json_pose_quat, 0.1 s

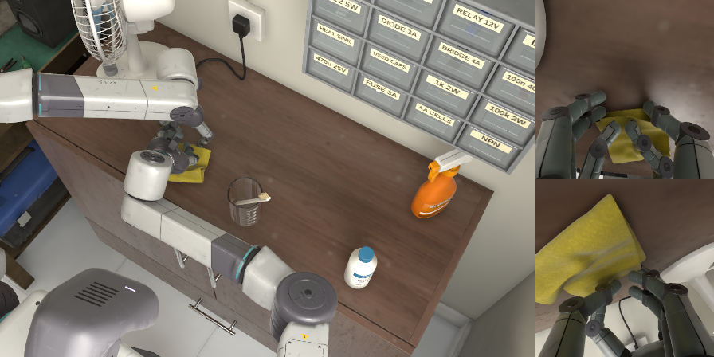R 604 311 831, 67 27 -69, -6 95 31, 8, tips 0 -13 145, 12 12 146, -12 12 146. L 633 313 817, -1 1 -100, 12 -99 -1, 51, tips 0 34 146, 12 -33 147, -12 -33 147. Camera 118 -215 1950, 41 25 -88, 53 -85 1
{"right": {"position": [0.604, 0.311, 0.831], "rotation": [0.359, 0.031, 0.919, 0.159], "gripper": 0.008, "thumb": [0.000, -0.013, 0.145], "index": [0.012, 0.012, 0.146], "middle": [-0.012, 0.012, 0.146]}, "left": {"position": [0.633, 0.313, 0.817], "rotation": [0.006, -0.998, -0.062, 0.003], "gripper": 0.051, "thumb": [0.000, 0.034, 0.146], "index": [0.012, -0.033, 0.147], "middle": [-0.012, -0.033, 0.147]}}

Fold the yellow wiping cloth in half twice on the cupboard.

{"right": {"position": [0.606, 0.312, 0.822], "gripper": 0.010, "thumb": [0.000, -0.015, 0.146], "index": [0.012, 0.013, 0.147], "middle": [-0.012, 0.013, 0.147]}, "left": {"position": [0.632, 0.314, 0.815], "rotation": [0.009, -0.998, -0.063, 0.004], "gripper": 0.049, "thumb": [0.000, 0.033, 0.146], "index": [0.012, -0.034, 0.147], "middle": [-0.012, -0.033, 0.146]}}
